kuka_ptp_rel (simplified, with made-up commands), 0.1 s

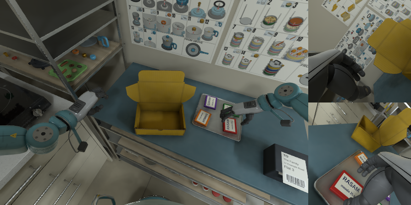R joints 38 52 -44 69 100 -67 -81, 456 -357 48, 0 0 -100, 25 97 0, 68, tips 15 5 124, 21 88 126, 4 89 125. L joints 75 66 -117 126 -45 -48 110, 462 198 182, 64 -18 -75, -65 40 -65, 24, tips 15 -27 124, 21 -67 126, 4 -66 125. Torso joints 391. Base. Head 0 52. Camera 117 0 620, 62 0 -79, 0 -100 0

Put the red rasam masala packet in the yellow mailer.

R: PTP_REL {A1 -0.22, A2 -1.02, A3 -0.07, A4 -1.63, A5 -0.18, A6 0.38, A7 -1.20}
R: GRIP(67.8)
L: GRIP(23.9)
